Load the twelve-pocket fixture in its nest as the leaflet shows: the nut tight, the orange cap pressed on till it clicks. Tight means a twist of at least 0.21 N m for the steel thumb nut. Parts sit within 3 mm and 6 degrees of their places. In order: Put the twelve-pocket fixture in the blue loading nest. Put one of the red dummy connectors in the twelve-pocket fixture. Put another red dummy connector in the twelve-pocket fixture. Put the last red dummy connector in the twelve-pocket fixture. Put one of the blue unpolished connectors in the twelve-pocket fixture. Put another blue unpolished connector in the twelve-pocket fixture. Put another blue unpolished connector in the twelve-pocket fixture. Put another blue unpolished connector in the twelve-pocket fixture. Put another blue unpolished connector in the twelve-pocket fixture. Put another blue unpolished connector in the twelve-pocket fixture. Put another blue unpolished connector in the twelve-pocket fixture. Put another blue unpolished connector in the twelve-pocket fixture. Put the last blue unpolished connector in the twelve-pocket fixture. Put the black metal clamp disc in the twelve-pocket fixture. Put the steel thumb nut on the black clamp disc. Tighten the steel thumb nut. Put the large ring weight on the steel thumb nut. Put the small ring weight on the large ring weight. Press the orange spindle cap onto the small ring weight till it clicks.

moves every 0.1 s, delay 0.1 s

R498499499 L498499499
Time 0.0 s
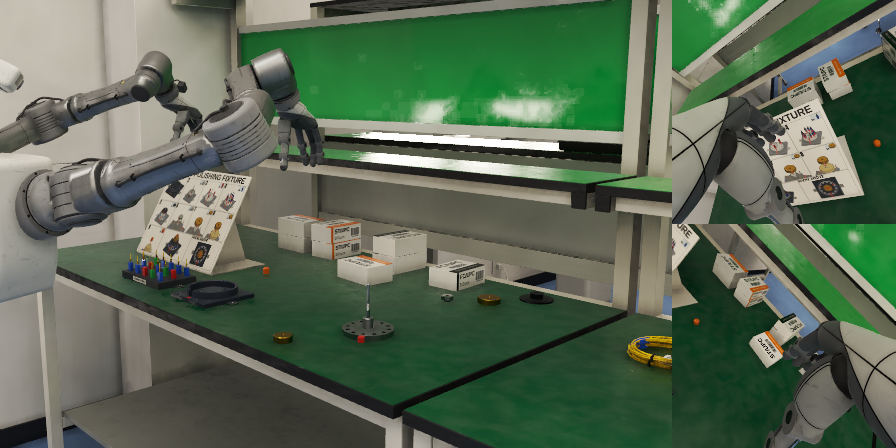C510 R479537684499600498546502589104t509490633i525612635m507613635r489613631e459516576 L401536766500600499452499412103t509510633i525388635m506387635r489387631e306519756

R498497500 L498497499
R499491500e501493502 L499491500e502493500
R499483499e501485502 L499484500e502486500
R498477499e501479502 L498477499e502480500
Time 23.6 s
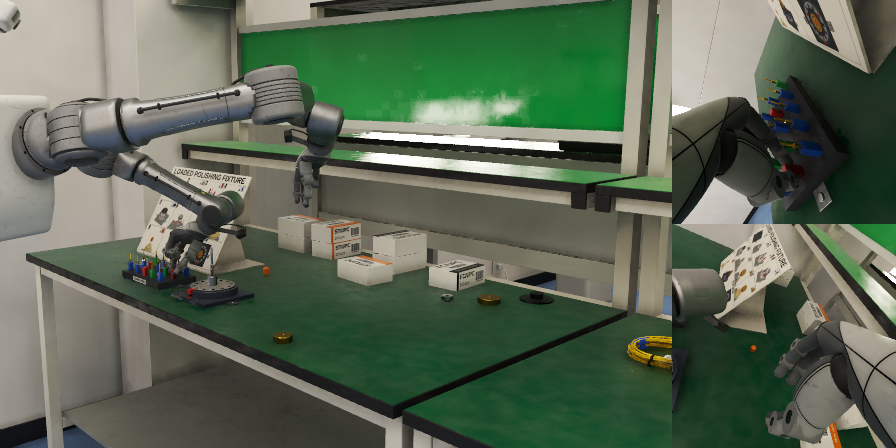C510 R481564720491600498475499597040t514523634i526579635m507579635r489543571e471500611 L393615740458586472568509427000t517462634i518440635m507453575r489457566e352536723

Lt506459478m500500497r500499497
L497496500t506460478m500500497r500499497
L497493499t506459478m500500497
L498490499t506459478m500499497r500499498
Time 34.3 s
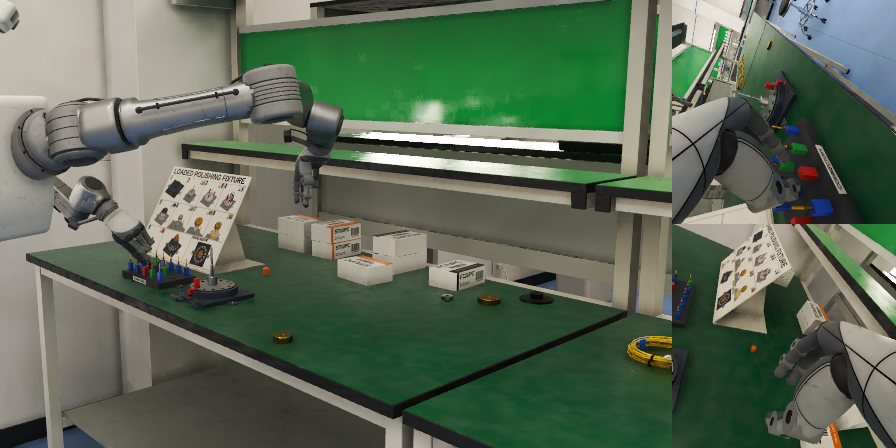C510 R480564720491600498475499597040t514523634i526579635m507579635r489543571e471499611 L373610747541587528432508573010t515469634i517430635m507453580r489457571e262525765

hold
hold
L498503500
L498508500
L498510500
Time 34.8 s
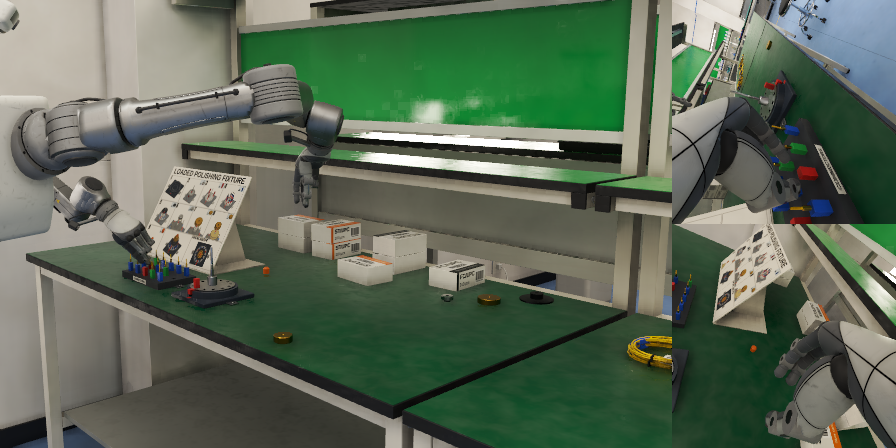C510 R480564720491600498475499597040t514523634i526579635m507579635r489543571e471499611 L373610747541587528432508573010t515469634i517430635m507453580r489457571e262525765

L499508500
L498506500
L498504499
hold
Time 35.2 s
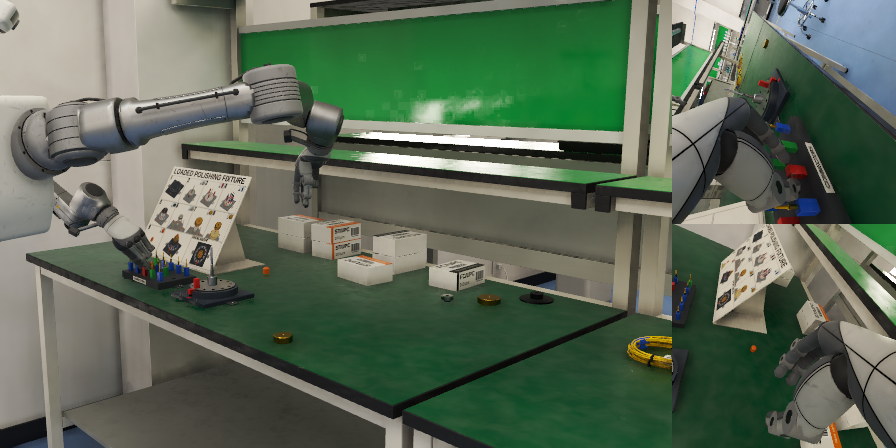C510 R480564720491600498475499597040t514523634i526579635m507579635r489543571e471499611 L373614747541587528432508573010t515469634i517430635m507453580r489457571e262529764

hold
L499499500i500501500
Lt500497500i500504500
hold
Lt500497501i500505500
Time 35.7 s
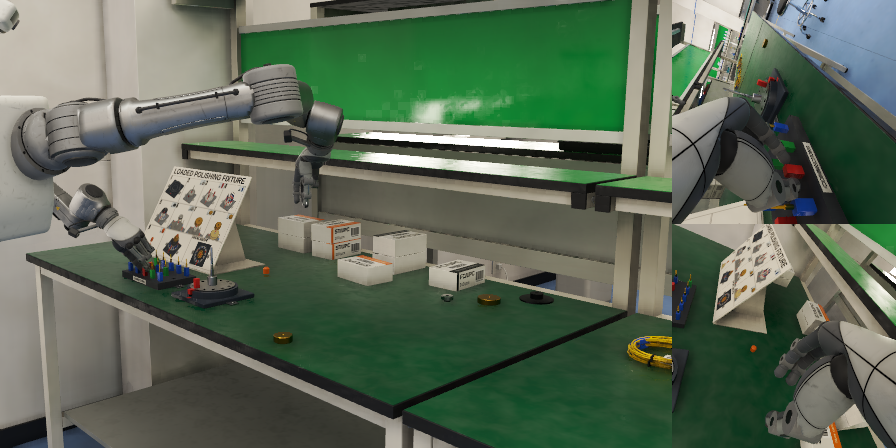C510 R480564720491600498475499597040t514523634i526579635m507579635r489543571e471499611 L372615747541587528432508573008t516467634i517432635m507453580r489457571e262529764

L499500499t500497500i500505500
Lt500497500i500505500
Lt501495500i501505500
Lt499500500i500501500
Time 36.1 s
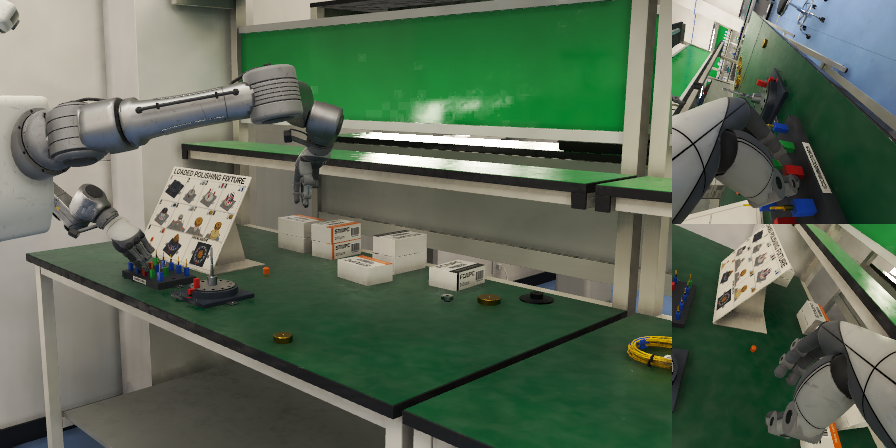C510 R480564720491600498475499597040t514523634i526579635m507579635r489543571e471499611 L372615747541587528432508573003t516465634i517437636m507453580r489457571e262530764

Lt501485495i503516494m500500499r500500499
Lt503469486i506531484m500500496r500500497
Lt506459478i509540475
Lt505460478m500500497r500500497
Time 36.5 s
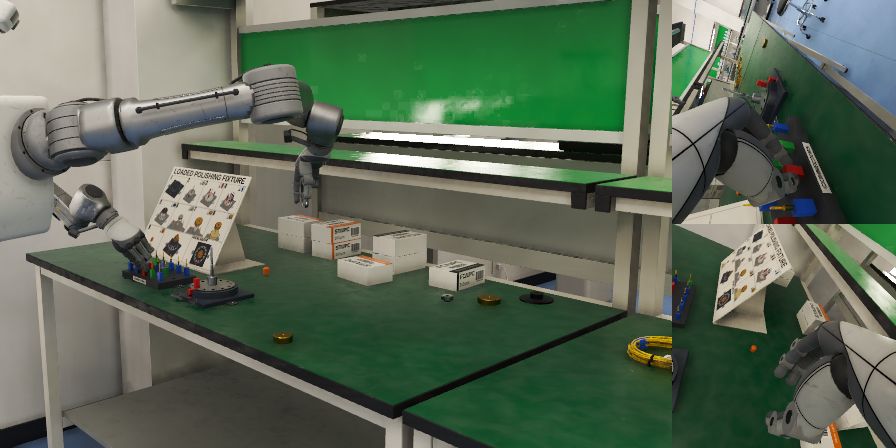C510 R480564720491600498475499597040t514523634i526579635m507579635r489543571e471499611 L372615747541587528432508573000t516462634i518439635m507453578r489457570e262530764

Lt505460479i509540475m500500497r500500497
Lt505461479m500500497r500500497
Lt505461479m500500497r500500497
Lt505461479m500500497r500499497
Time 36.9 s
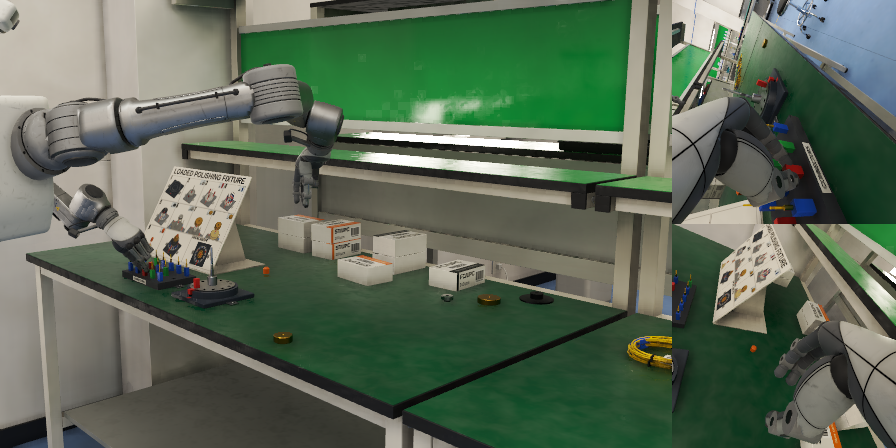C510 R480564720491600498475499597040t514523634i526579635m507579635r489543571e471499611 L372615747541587528432508573000t517461633i517439635m507453574r489457565e262530764

L499497499t505461479m500500497r500499497
L499495499t505461479m500500497r500499497
L498491500t505461479m500500497r500499498
L498488498t505461479m500499497r500499499
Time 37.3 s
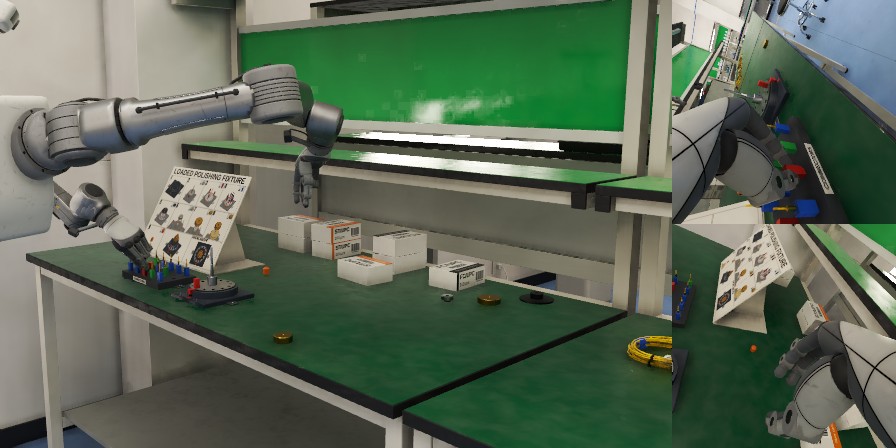C510 R480564720491600498475499597040t514523634i526579635m507579635r489543571e471499611 L372614746541587528432508573000t517461633i517439635m507452570r489455561e262529764

L500485489t505461479i509541474r500498499
L502483477t505461479
L510482466500498500500t505461479
L518483458500495500500t505461479
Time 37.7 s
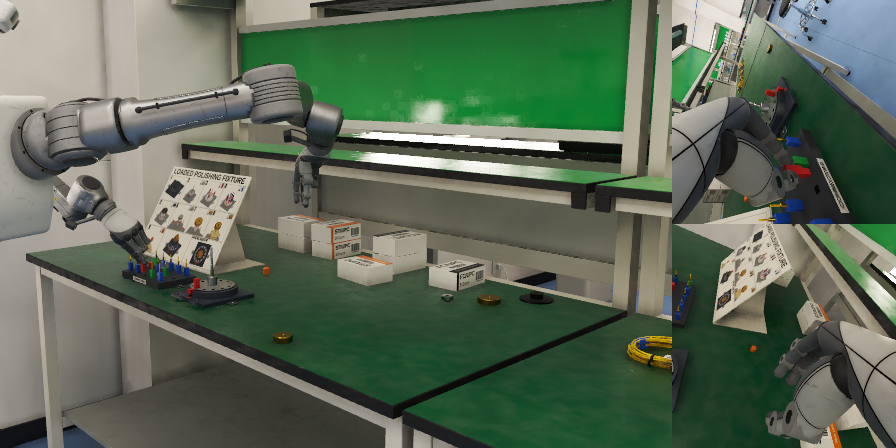C510 R480564720491600498475499597040t514523634i526579635m507579635r489543571e471499611 L373608740541587528432508573000t517461633i518439635m507451568r489453560e263523765

L526483455500492500500t505461479
L531483456500490500500t505461479e563474496
L536484459500489500500t505461479e569477490
L539486462500488500500t505461479e570483484
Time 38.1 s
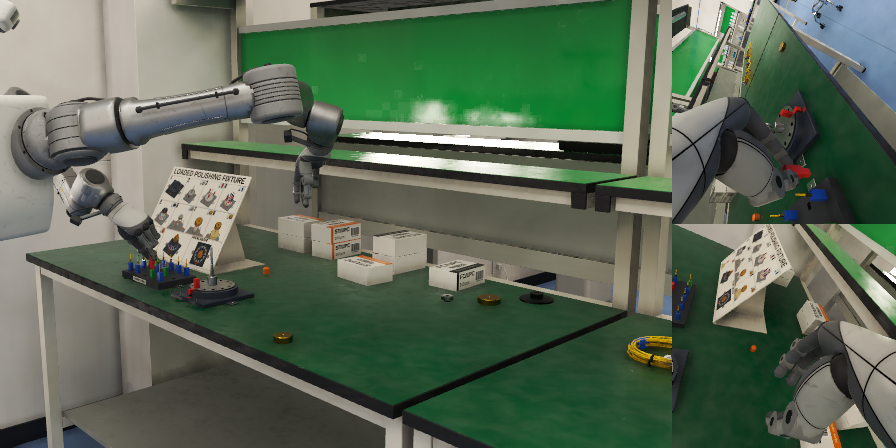C510 R481564720491600498475499597040t514523634i526579635m507579635r489543571e471499611 L385601722537587533423508564000t517461633i518439635m507451568r489453560e285512765

L543489465500488500500t505461479e569487479
L547490469501489499500t505461479e567489474
L551492474501489499500t505461479
L553495479500488499500t505461479
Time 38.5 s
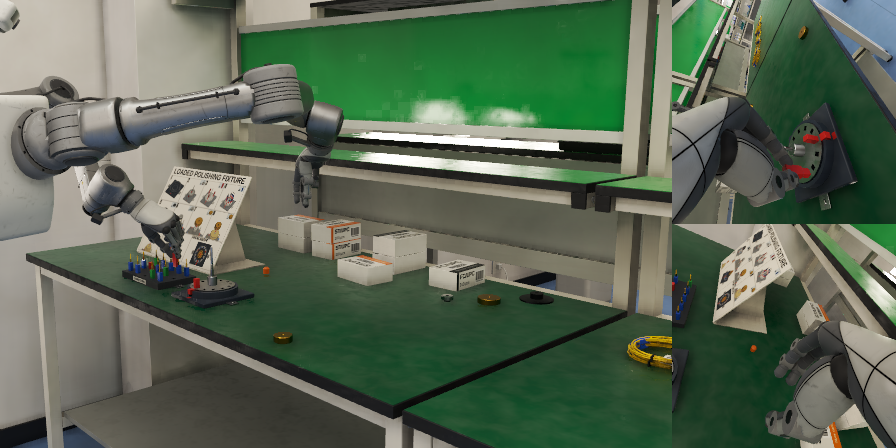C510 R481564720491600498475499597040t514523634i526579635m507579635r489543571e471499611 L404597709530587539414508550000t517461633i518439635m507451568r489453560e314505756

L554499486500488499500t505461479e550503468
L553502493500489499500t505461479e544506468
L546508499500491499500t505461479e533514475
L537513504500493499500t505461479e525520480
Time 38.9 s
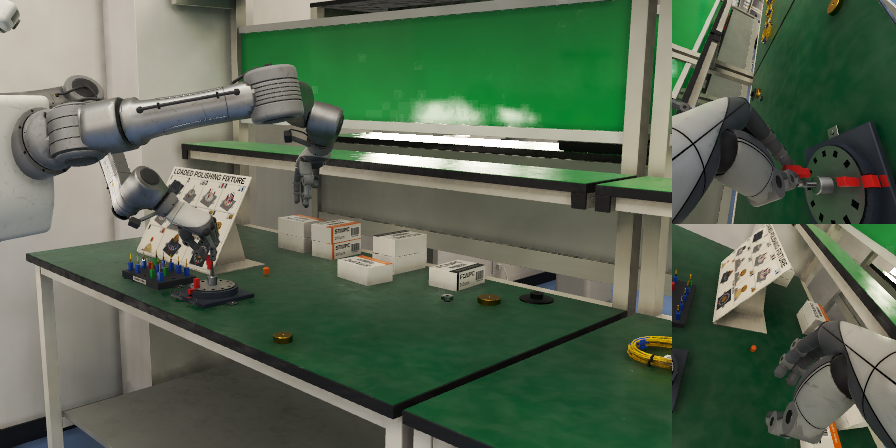C510 R481564720491600498475499597040t514523634i526579635m507579635r489543571e471499611 L426598705523587543407507535000t517461633i518439635m507451568r489453560e335504743

L524516505t505461479e515521488
L512516504500499498500t505461479
L504510502t505461479
Lt505461479
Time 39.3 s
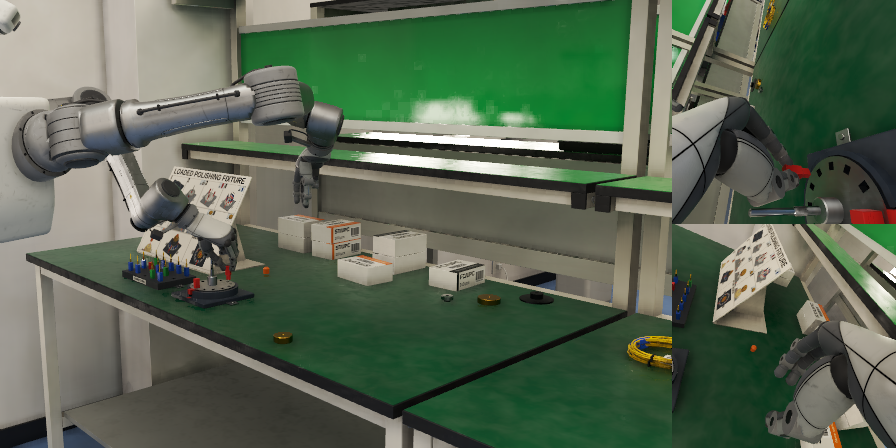C510 R481564720491600498475499597040t514523634i526579635m507579635r489543571e471500611 L435605706521587545405508530000t517461633i518439635m507451568r489453560e342512737

Lt505461479
Lt505461479
L499500500t505461479
L499503499t505461479
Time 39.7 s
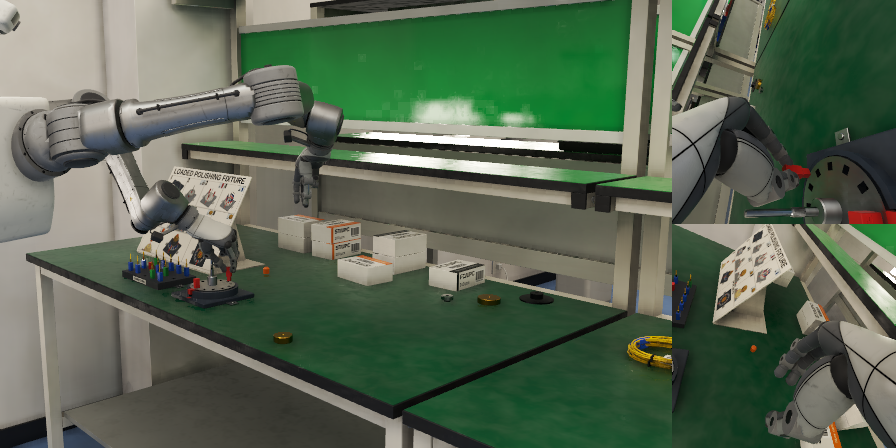C510 R481564720491600498475499597040t514523634i526579635m507579635r489543571e471500611 L435605706522587545405508530000t517461633i518439635m507451568r489453560e342513737

L498506498500501501500t505461479
L498506498t505461479
L498504499t505461479
L498503499t505461479
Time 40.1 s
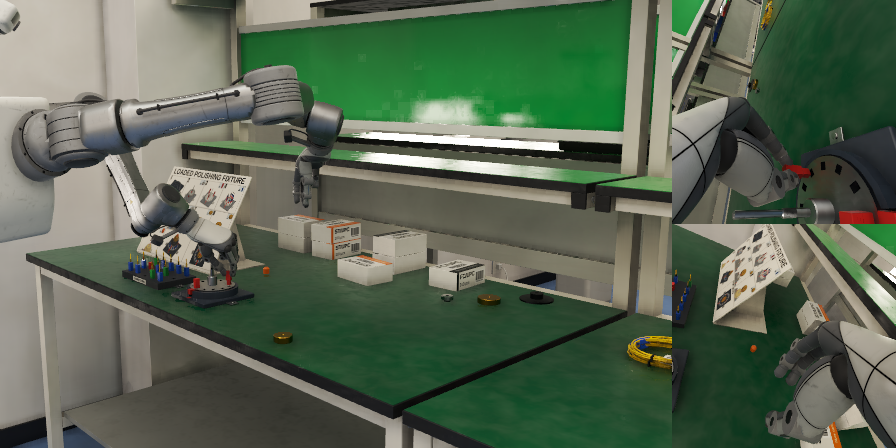C510 R481564720491600498475499597040t514523634i526579635m507579635r489543571e471500611 L435608706521587544405508531000t517461633i518439635m507451568r489453560e343515737

L499503500t505461479
L499503500t505461479
L499503499t505461479
L499502499t505461479
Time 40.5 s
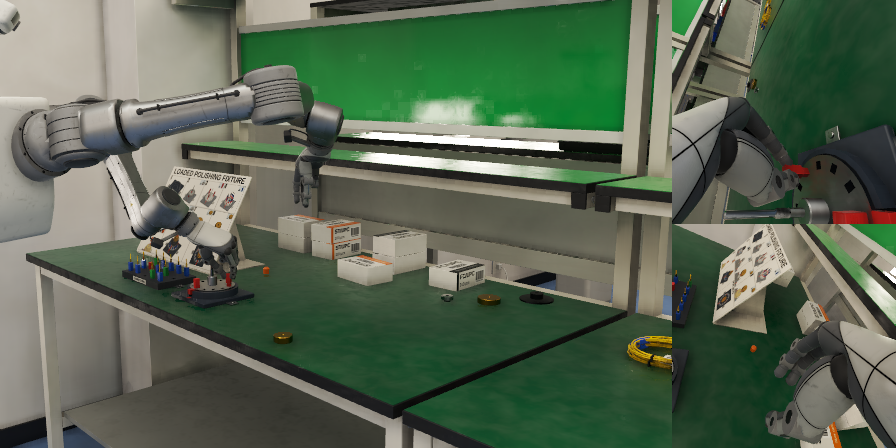C510 R480564720491600498475499597040t514523634i526579635m507579635r489543571e471500611 L435610706521587544405508531000t517461633i518439635m507451568r489453560e343517737

Lt505461479
Lt505461479
Lt505461479
Lt505461479
L499501500t505461479
L499503500t505461479
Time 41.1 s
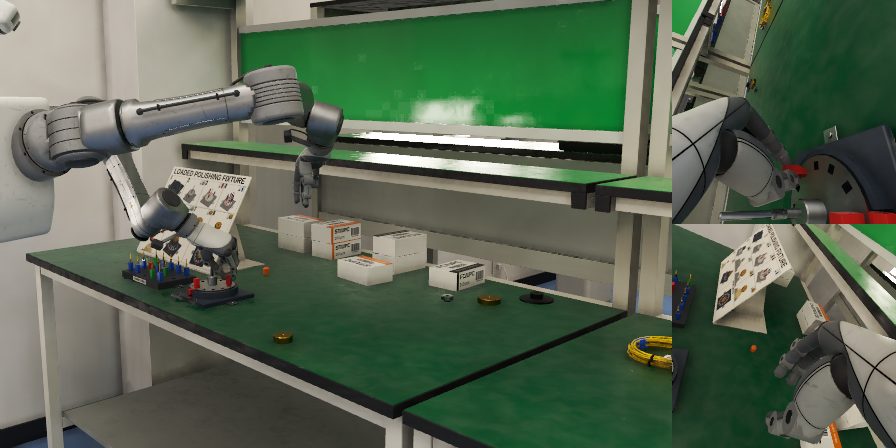C510 R480564720491600498475499597040t514523634i526579635m507579635r489543571e471500611 L435610706521587544405508531000t517461633i518439635m507451568r489453560e343517737

Lt505461479
L499501499t503470486i506533482
Lt501489497i502512496
Lt500500499i500499500
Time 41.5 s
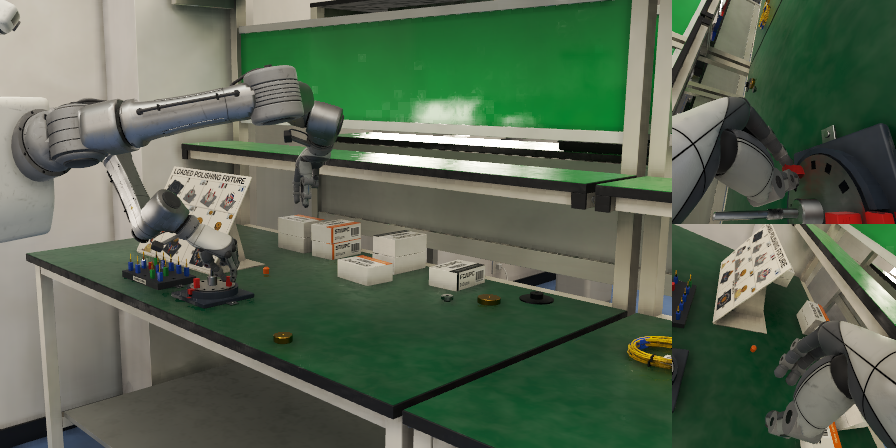C510 R480564720491600498475499597040t514523634i526579635m507579635r489543571e471500611 L435611706521587544405508531000t517461633i518439635m507451568r489453560e343519737

Lt500500499
Lt500500499i500499500
hold
L498499500t499502500i499498499
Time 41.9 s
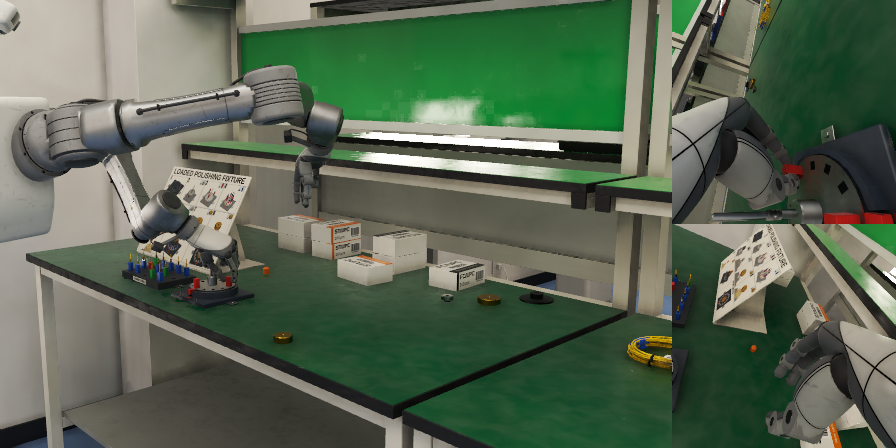C510 R481564720491600498475499597040t514523634i526579635m507579635r489543571e471500611 L435612706521587544405508531003t516464633i518437636m507451568r489453560e343519737

Lt499505500i499493499m500501503r500501503
Lt499506501i498492499m500500505r500503506
Lt499503501i499496500m500503505r500503507
Lm500501507r500502507
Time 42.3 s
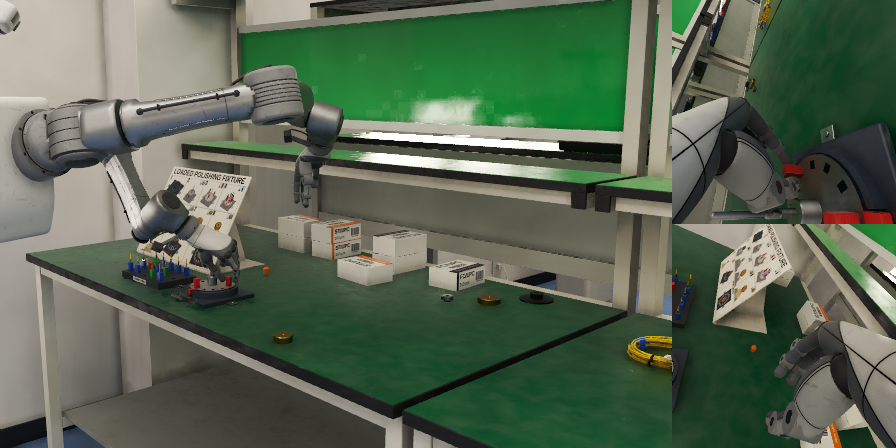C510 R480564720491600498475499597040t514523634i526579635m507579635r489543571e471500611 L435612706521587544405508531008t516467633i517433635m507452570r489454562e343519737

Lt500499500m500499505
Lm500499504r500500503
L499495500m500500502
L499490500m500500502r500500501
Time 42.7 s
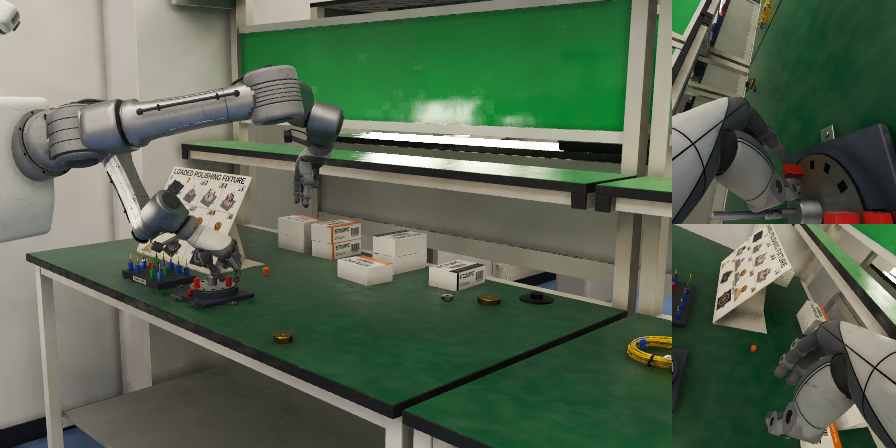C510 R481564720491600498475499597040t514523634i526579635m507579635r489543571e471500611 L435612706521587544405508531011t515469634i516430635m507453577r489457570e343519737

L499484499m500500502e501485500
L498480500e500481500
L498471503e498473500
L497463506
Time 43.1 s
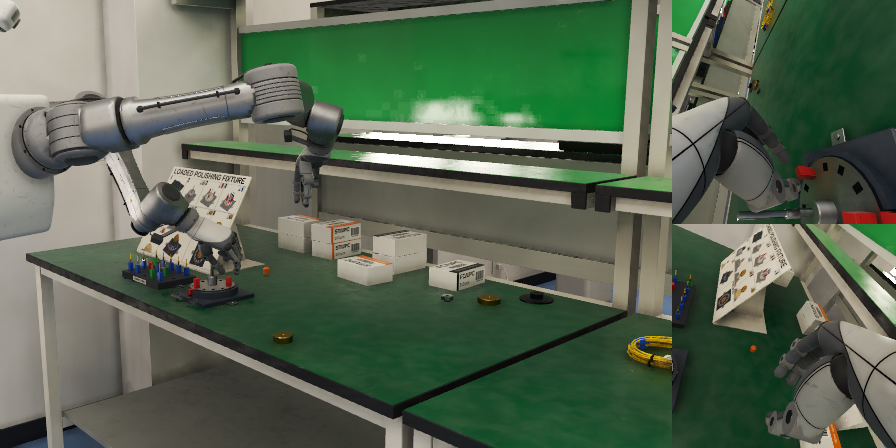C510 R481563720491600498475499597040t514523634i526579635m507579635r489543571e471499611 L435606706522587544405508531010t515468634i516430635m507453579r489457571e342513737

L494455513500501500500
L489451521500503500500e478457511
L482454529500506500500e469459516
L476458534500507500500
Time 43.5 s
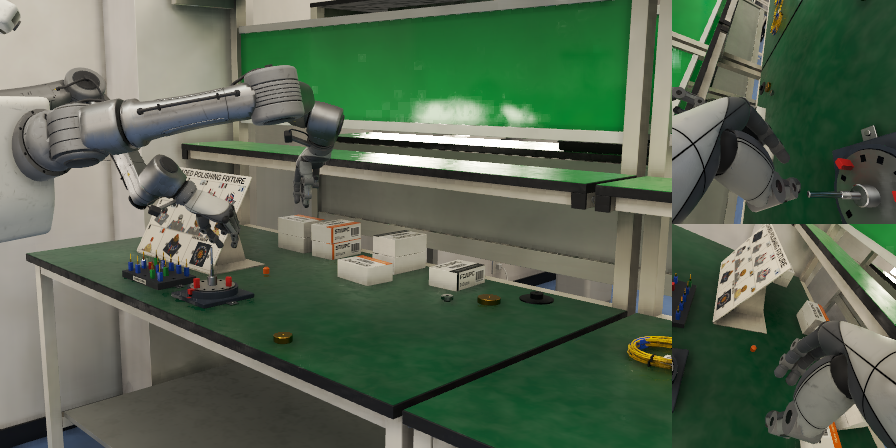C510 R481564720491600498475499597040t514523634i526579635m507579635r489543571e471499611 L434591710522587544406508532010t516468634i516430635m507453580r489457571e336497740

L471466538500507500500
L467474540500507501500
L463483540499508501500
L459491539499508500500
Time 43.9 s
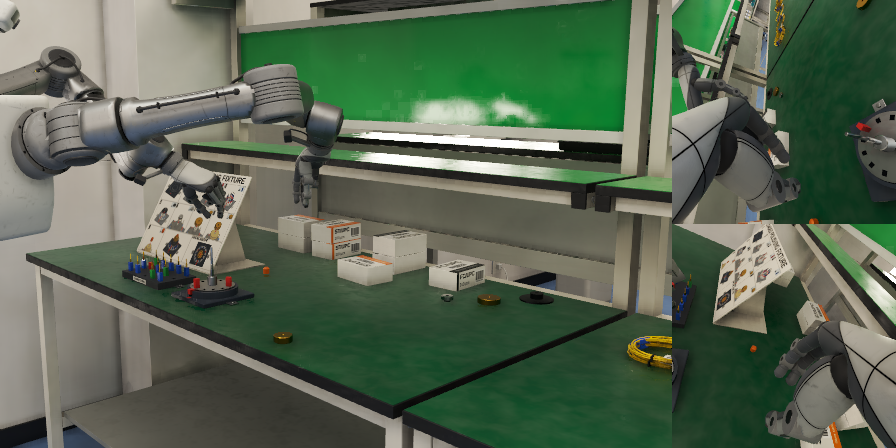C510 R480564720491600498475499597040t514523634i526579635m507579635r489543571e471499611 L422574726527587542410508543010t516468634i516430635m507453580r489457571e317485749

L457502539500508500500
L457512539500507500500
L457520537500507500500
L458525534500508501500
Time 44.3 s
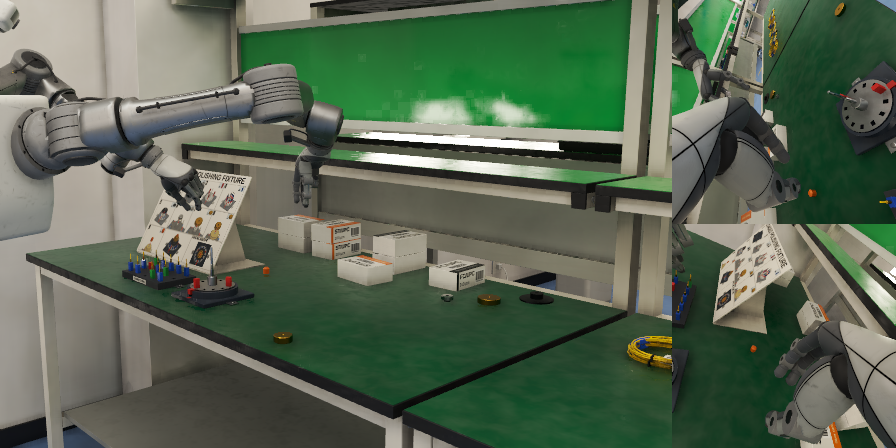C510 R480564720491600498475499597040t514523634i526579635m507579635r489543571e471499611 L405573742532587538415508553010t516468634i516430635m507453580r489457571e294488759

L458530529500508501500
L459535524500507500500
L461539520500507500500
L464542517500508500500
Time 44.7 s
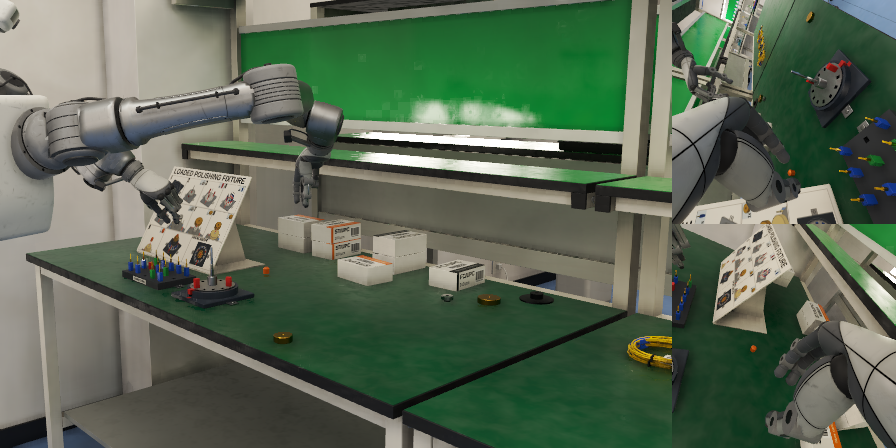C510 R480564720491600498475499597040t514523634i526579635m507579635r489543571e471499611 L389585755536587535422508562010t516468634i516430635m507453580r489457571e275502764

L470541512499508500500
L475539508499507500500
L483531504500506500500
L489524501500504500500
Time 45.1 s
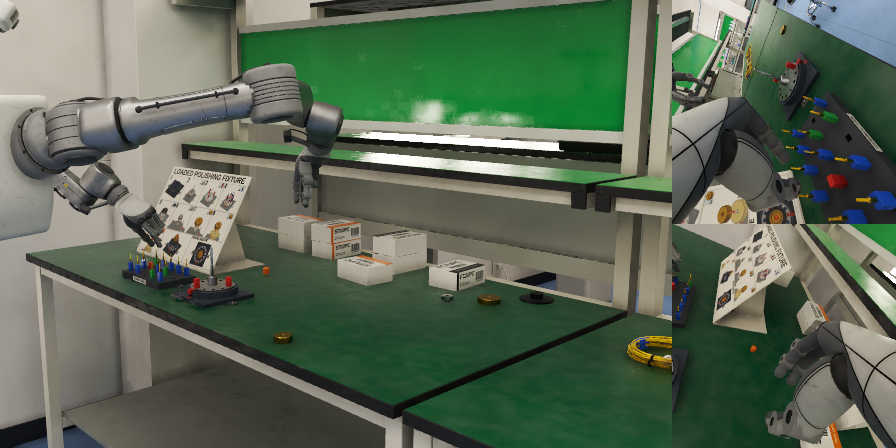C510 R480564720491600498475499597040t514523634i526579635m507579635r489543571e471499611 L377601760540587530429509570010t516468634i516430635m507453580r489457571e263518765

L495513500500502500500
hold
L499499499
hold
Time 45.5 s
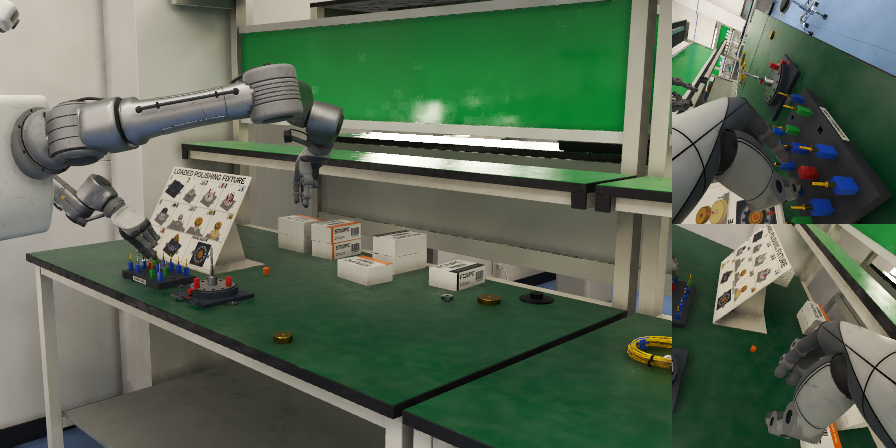C510 R480564720491600498475499597040t514523634i526579635m507579635r489543571e471499611 L373610761541587528432509573010t516468634i516430635m507453580r489457571e262524765

hold
hold
L499504500
L499508500
L499510500
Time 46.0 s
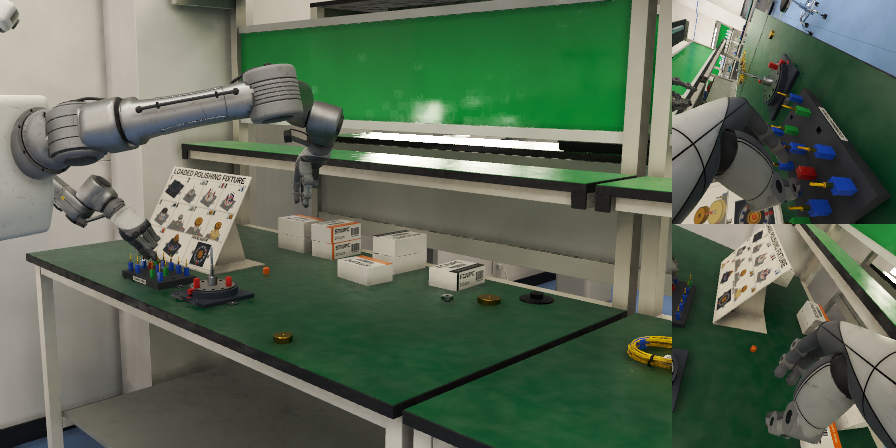C510 R480564720491600498475499597040t514523634i526579635m507579635r489543571e471499611 L373611761541587528432509573010t516468634i516430635m507453580r489457571e262524765

L500508500
L499506500
L499504499
hold
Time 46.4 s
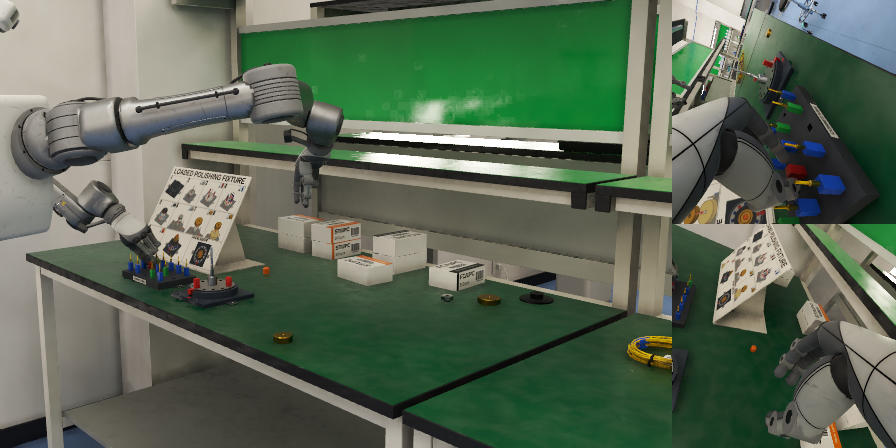C510 R480564720491600498475499597040t514523634i526579635m507579635r489543571e471499611 L373614761541587528432509573010t516468634i516430635m507453580r489457571e262528765

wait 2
Lt500496500i500503500
hold
Li500504500
Lt500497500i500504500
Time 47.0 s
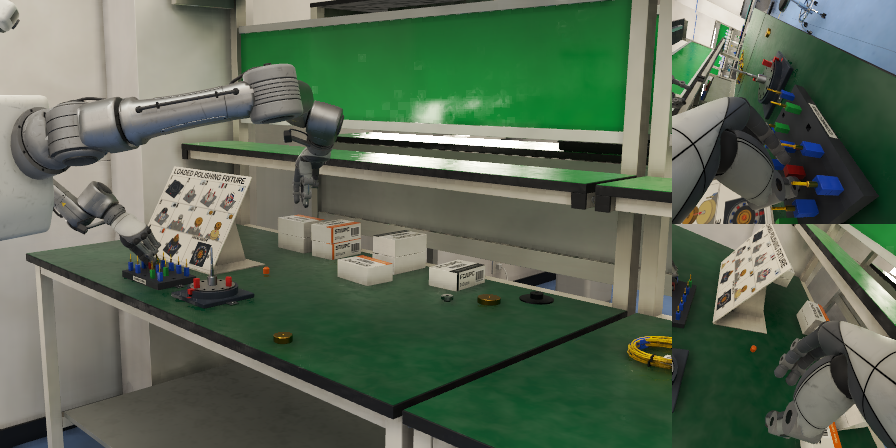C510 R480564720491600498475499597040t514523634i526579635m507579635r489543571e471499611 L373615761541587528432509573006t516465634i516432635m507453580r489457571e262528764

Lt500497500
Lt500497500i500504500
Lt500501500i501504500
Lt500493498i501507498
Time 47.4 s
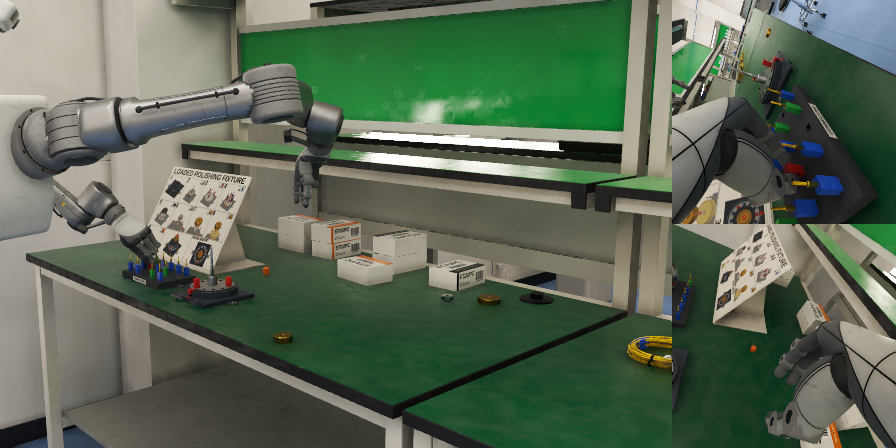C510 R480564720491600498475499597040t514523634i526579635m507579635r489543571e471499611 L373615761541587528432509573002t516463634i517435635m507453580r489457571e262528764

Lt502475490i504522490m500500497r500499497
Lt505461480i507534480r500500497
Lt506459478i508536478m500500496r500500497
Lt505459478i508537478m500500497r500500497
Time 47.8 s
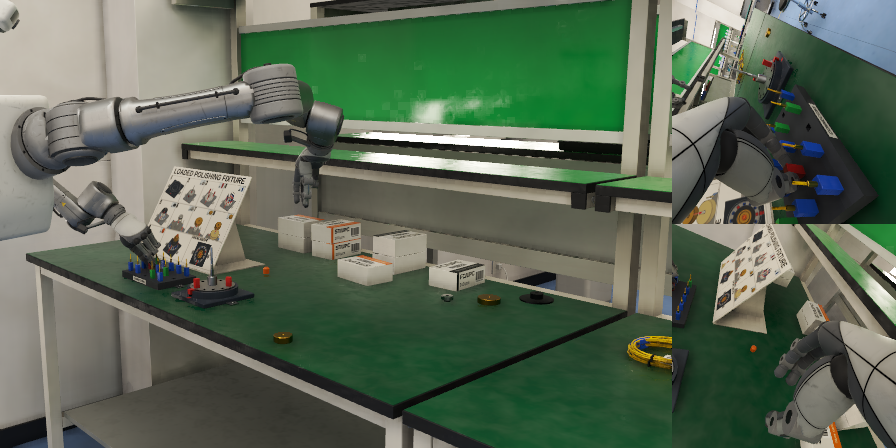C510 R480564720491600498475499597040t514523634i526579635m507579635r489543571e471499611 L373615761541587528432509573000t517461634i517439635m507453577r489456569e262528764

Lt505460478m500500497r500500497
Lt505460478m500500497r500500497
Lt505460478m500500497r500499497
L499500499t505460478m500500497r500499497
